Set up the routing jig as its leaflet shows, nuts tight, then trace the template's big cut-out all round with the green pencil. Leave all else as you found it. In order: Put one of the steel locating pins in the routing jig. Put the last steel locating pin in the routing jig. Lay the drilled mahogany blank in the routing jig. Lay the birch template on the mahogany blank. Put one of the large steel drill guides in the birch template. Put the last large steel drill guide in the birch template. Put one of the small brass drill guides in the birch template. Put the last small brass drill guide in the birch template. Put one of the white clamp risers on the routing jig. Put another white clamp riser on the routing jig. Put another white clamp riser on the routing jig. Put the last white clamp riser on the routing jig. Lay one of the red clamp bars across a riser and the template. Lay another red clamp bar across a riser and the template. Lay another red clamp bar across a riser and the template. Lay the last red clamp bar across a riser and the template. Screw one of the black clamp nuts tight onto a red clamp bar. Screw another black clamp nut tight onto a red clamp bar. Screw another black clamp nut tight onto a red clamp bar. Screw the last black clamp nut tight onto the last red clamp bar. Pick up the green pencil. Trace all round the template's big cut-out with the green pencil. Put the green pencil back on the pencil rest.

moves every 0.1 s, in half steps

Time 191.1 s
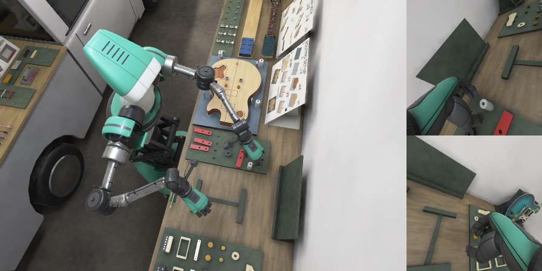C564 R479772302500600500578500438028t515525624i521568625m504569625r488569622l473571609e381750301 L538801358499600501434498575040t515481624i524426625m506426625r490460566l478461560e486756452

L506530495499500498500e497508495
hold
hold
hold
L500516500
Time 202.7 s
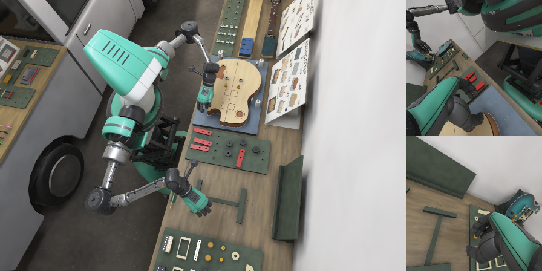C564 R480772303500600500578500438028t515525624i521568625m504569625r488569622l473571609e381750301 L481795435500600500537499593040t515481624i524426626m506426625r490460566l478461560e466759537

L495500401498488499500
L497504403498488499500
L497510410498488499500e550506429
L497526430498492499500e534508445
L499538454499494498500
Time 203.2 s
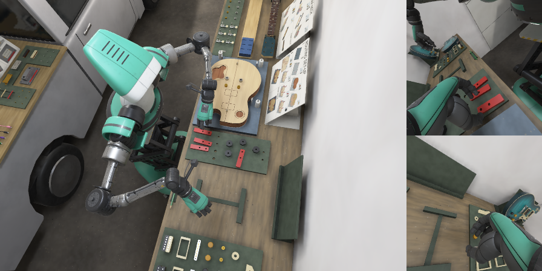C564 R479772303500600500578500438028t515525624i521568625m504569625r488569622l473571609e381750301 L480799413500600501528499596040t515481624i524426626m506426625r490460566l478461560e481762518

L498548477
L499546489
L501530498
L500510500
hold
hold
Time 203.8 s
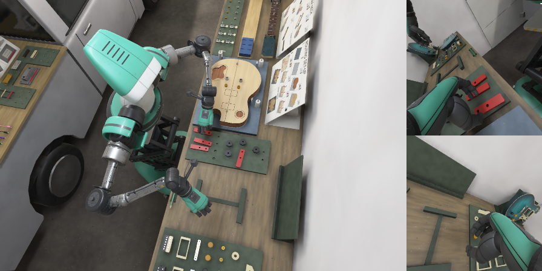C564 R479772303500600500578500438028t515525624i521568625m504569625r488569622l473571609e381750301 L480807410501600500527500596040t515481624i524426626m506426625r490460566l478461560e482766516

L499522502500502500500t500498500i500504500m500503500
L499542502500504500500i499502500m500501500
L499548502499504502500t501493499i499504499m500503499r500500499l501499499
L500544500t500497500i500502500m500503500r499500500l501500500
L500536500500502500500t500496500i500504500m500502500
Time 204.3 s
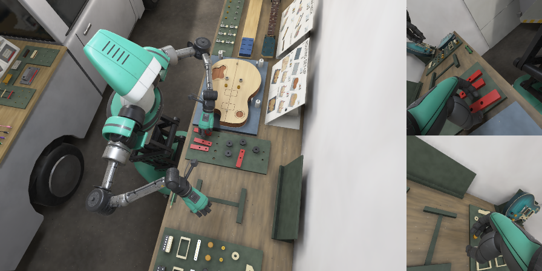C564 R479772303500600500578500438028t515525624i521568625m504569625r488569622l473571609e381750301 L480815411500600500529500596033t515477624i523429625m506428625r490460565l479461559e481770516

L500526500t500501500i500501500r500500501
L500514500t500497500i500502500m500501500
Lt500501500i500499500
hold
Li500498500
Lt500498500i500502500m501502500
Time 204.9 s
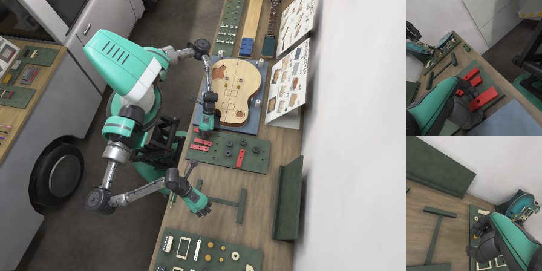C564 R479772303500600500578500438028t515525624i521568625m504569625r488569622l473571609e381750301 L480820411500600500530500595030t515476624i523431625m506431625r490460566l479461560e480772516

Lt500496500i500504500m501504500
L501502498m500504500
Lt500497500i500505500m500505500
L500502500t500497500i500505500m500505500
Li500505500m500502500
Lt500501500i500506500m500499500
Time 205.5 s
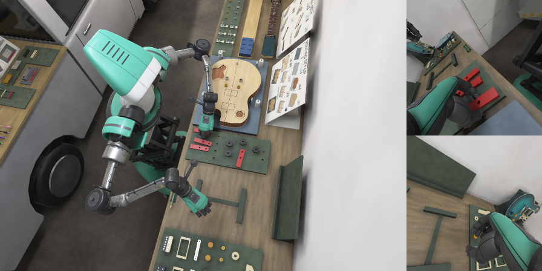C564 R479772303500600500578500438028t515525624i521568625m504569625r488569622l473571609e381750301 L480820410500600500530500595022t515472624i524436626m507436626r490460566l479461560e480772516

Lt500497499i500503499m500502499
Lt500491498i499505498m500506498r500500498l500499498
Lt501483496i499507497m499509497r500500497l500500497
Lt502482495i498508497l501500497
Li499508498m499508497r500500497l501500497
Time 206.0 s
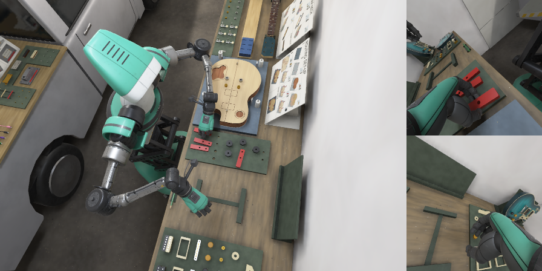C564 R479772303500600500578500438028t515525624i521568625m504569625r488569622l473571609e381750301 L480820410500600500530500595019t515471624i524437625m506437625r490460564l479461557e480772516

Li499509498r500500497
Ll500500498
Lr500500497l500500498
hold
Lr500499497l500499498
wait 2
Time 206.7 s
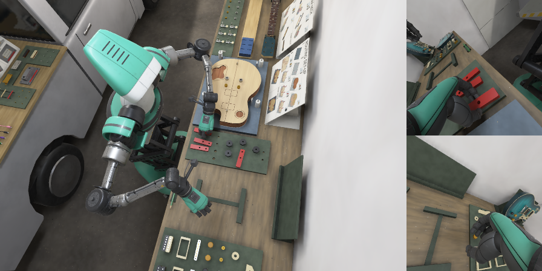C564 R479772303500600500578500438028t515525624i521568625m504569625r488569622l473571609e381750301 L480820410500600500530500595019t515471624i524437626m506437625r491459558l479460553e480772516

L499486502r499499498l500499499
L501466502e504480501
L502436501e508468500
L503416503r500498499l500499499e508464500
L514406508
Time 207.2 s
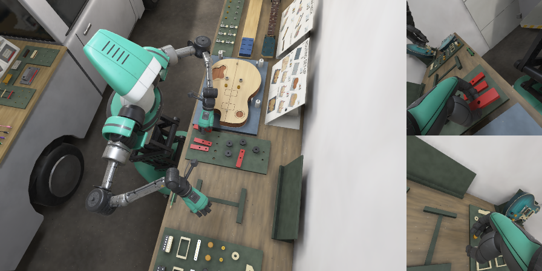C564 R479772303500600500578500438028t515525624i521568625m504569625r488569622l473571609e381750301 L481807411500600500530500595019t515471624i524437626m506437625r490458556l478459552e482766516

L532408513
L556436529500498500500
L579466544
L589486551500498500500
L591496551500498500500
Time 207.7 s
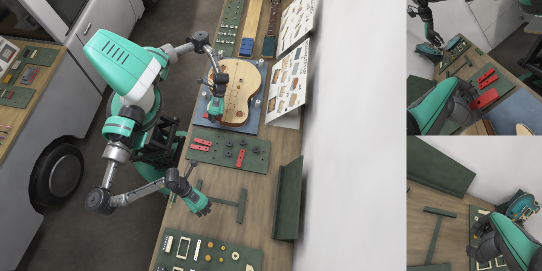C564 R479772303500600500578500438028t515525624i521568625m504569625r488569622l473571609e380750301 L497793420500600500529500596019t515471624i524437626m506437625r490457556l478458551e480761519

L591500551e495494511
L591500553502498501500
L591498553502496501500
L591496551
L593498552501498498500
